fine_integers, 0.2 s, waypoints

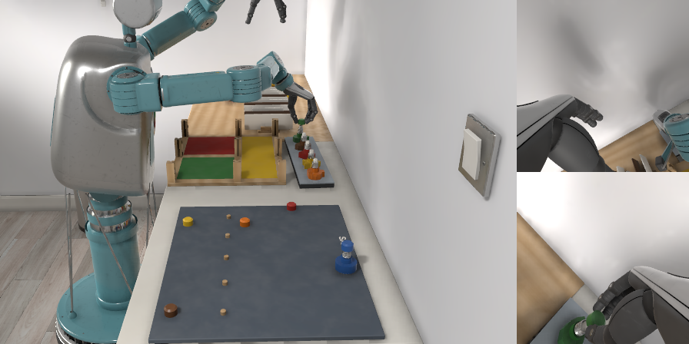R 661 -25 96, 3 -1 -100, 99 -14 3, 18, tips 15 29 124, 21 62 125, 4 62 124. L 561 81 413, 0 0 -100, -100 0 0, 96, tips 15 12 123, 21 -106 124, 4 -106 125. Base. Camera 103 -1614 652, 23 88 -41, 97 -25 0
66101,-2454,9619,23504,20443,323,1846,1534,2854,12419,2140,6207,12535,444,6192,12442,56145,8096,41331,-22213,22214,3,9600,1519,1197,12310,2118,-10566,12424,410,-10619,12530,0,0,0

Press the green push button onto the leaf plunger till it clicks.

66072,-2459,9379,23490,20448,407,381,1623,3609,12250,2063,5793,12444,403,6072,12467,56151,8104,41328,-22216,22214,2,9600,1519,1197,12310,2118,-10566,12424,410,-10619,12530,-8,-47,-6
